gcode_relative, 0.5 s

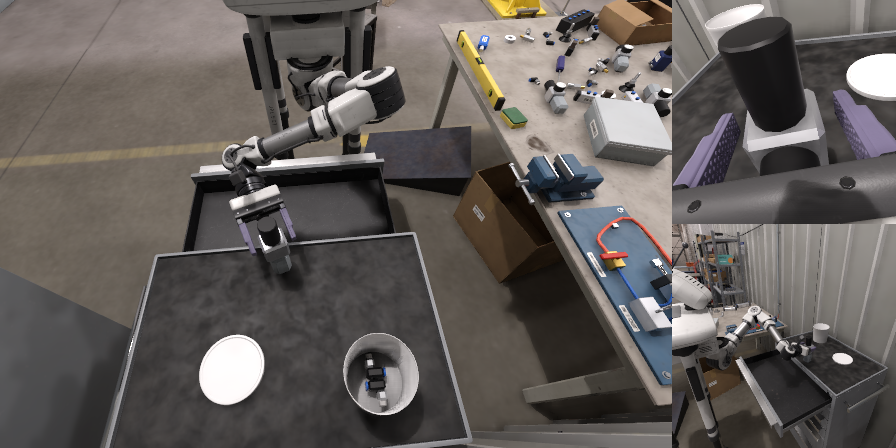R 771 -115 230, 91 33 -24, 34 -94 0, 80. Camera 1127 2 819, -55 4 -83, 9 100 -2

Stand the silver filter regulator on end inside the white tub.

G91 G1 X9.8 Y4.1 Z28.8 A-4.1 B12.2 C-0.4 S79.9
